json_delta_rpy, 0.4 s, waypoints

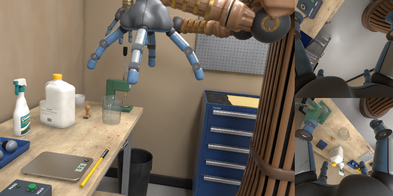R 695 -231 1366, 0 0 -100, 0 100 0, 195, tips 0 -110 179, 109 0 179, 0 109 179, -109 0 179. L 452 587 1322, 0 0 -100, 0 -100 0, 195, tips 0 137 160, 137 0 163, 0 -137 163, -137 0 163. Camera 344 1256 1432, 13 -96 -24, -98 -16 8

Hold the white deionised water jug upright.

{"right": {"position": {"x": 2.0, "y": 2.3, "z": -1.4}, "rotation": {"roll": 0.0, "pitch": 0.1, "yaw": -2.0}, "grip": 0.95, "thumb": {"thumb_x": 0.0, "thumb_y": 9.0, "thumb_z": 0.0}, "index": {"index_x": -8.5, "index_y": 0.0, "index_z": 0.0}, "middle": {"middle_x": 0.0, "middle_y": -8.5, "middle_z": 0.0}, "ring": {"ring_x": 8.5, "ring_y": 0.0, "ring_z": 0.0}}, "left": {"position": {"x": 6.9, "y": -8.6, "z": -4.1}, "rotation": {"roll": -1.3, "pitch": -0.5, "yaw": 1.8}, "thumb": {"thumb_x": 0.0, "thumb_y": -6.3, "thumb_z": 4.7}, "index": {"index_x": -5.8, "index_y": 0.0, "index_z": 2.8}, "middle": {"middle_x": 0.0, "middle_y": 5.8, "middle_z": 2.8}, "ring": {"ring_x": 5.8, "ring_y": 0.0, "ring_z": 2.8}}}
